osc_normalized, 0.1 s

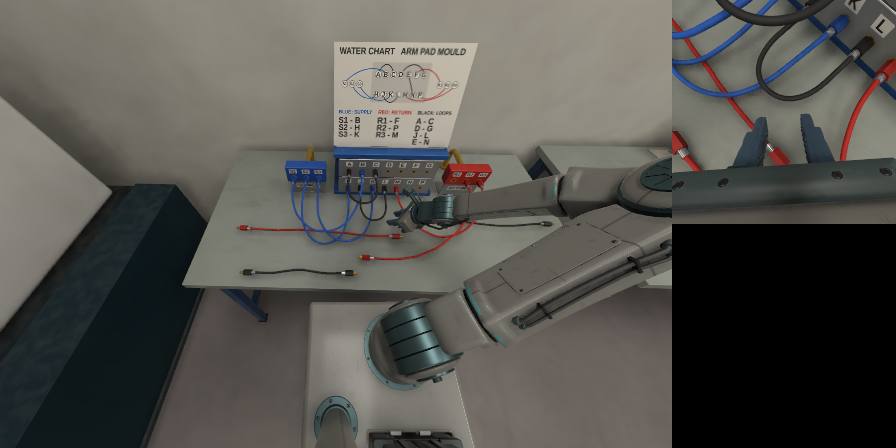R 468 -56 895, 47 38 -80, 75 -65 13, 34. Base. Head 0 55. Camera -4 150 1536, 57 0 -82, 0 -100 0

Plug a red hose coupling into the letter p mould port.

[-0.132, 0.110, -0.039, 0.005, 0.036, 0.193, 0.38, 0.000, 0.000, 0.000, 0.000, 0.000]
